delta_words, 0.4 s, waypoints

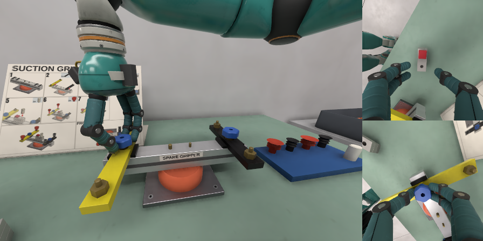R -116 115 209, -1 100 0, 25 0 97, 26, tips 0 -23 145, 12 20 146, -12 21 146. L -275 125 83, 0 100 0, -68 0 74, 48, tips 0 33 146, 12 -32 147, -12 -32 147. Base. Head -24 20. Camera 227, 0 34 94, 100 0 0

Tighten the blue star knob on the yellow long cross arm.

R up 2 cw 2 close 15t500525489i500481493m500481493 L right 0 open 1t500500500i500500500m500500500 B500500500
